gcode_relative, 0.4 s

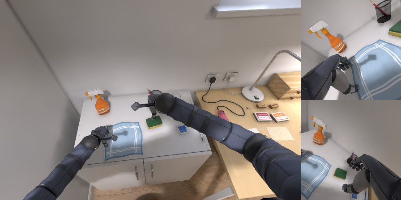R 541 -64 1032, 2 7 -100, 100 4 2, 58, tips 15 8 125, 21 81 125, 4 81 125, -12 81 122, -27 83 109. L 529 196 818, 3 -8 -100, -100 -6 -3, 60, tips 15 -8 125, 21 -83 125, 4 -83 125, -12 -83 122, -27 -85 109. Camera 126 -9 1629, 63 -7 -77, -11 -99 0

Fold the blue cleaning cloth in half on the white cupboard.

T1 G91 G1 X-0.6 Y32.9 Z-84.5 A0.6 B-0.1 C0.3 S48.0
T1 M100 (thumb) 0.0 5.5 0.0
T1 M100 (index) 0.0 -3.3 0.0
T1 M100 (middle) 0.0 -3.8 0.1
T1 M100 (ring) 0.0 -2.9 0.0
T1 M100 (little) -0.1 -1.6 -0.3
T2 G91 G1 X0.2 Y-0.1 Z-1.1 A0.0 B0.0 C0.0 S47.2
T2 M100 (thumb) 0.0 -4.7 0.0
T2 M100 (index) 0.0 5.5 0.0
T2 M100 (middle) 0.0 5.4 0.1
T2 M100 (ring) 0.0 5.4 0.0
T2 M100 (little) 0.0 4.9 0.2
